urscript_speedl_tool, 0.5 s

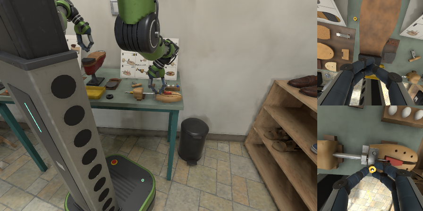R 2 408 753, 7 100 1, 99 -7 15, 7, tips 0 -10 146, 12 17 146, -12 11 146. L -436 238 964, 0 100 0, 100 0 3, 0, tips 0 -1 143, 12 2 144, -12 1 144. Base. Camera 1265, 1 56 83, 100 -2 0

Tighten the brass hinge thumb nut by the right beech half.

speedl(in_tool([0.000, -0.001, 0.000, 0.00, 0.00, 0.00]), a=5) # right
rq_move(255) # right
set_thumb([0.000, 0.047, -0.031]) # right
set_index([0.000, -0.042, -0.018]) # right
set_middle([0.000, -0.044, -0.020]) # right
speedl(in_tool([0.000, 0.000, 0.000, 0.00, 0.00, 0.00]), a=5) # left
rq_move(254) # left
set_thumb([0.000, -0.011, -0.005]) # left
set_index([0.000, 0.008, -0.004]) # left
set_middle([0.000, 0.010, -0.004]) # left
set_base([0.000, 0.000, 0.000])
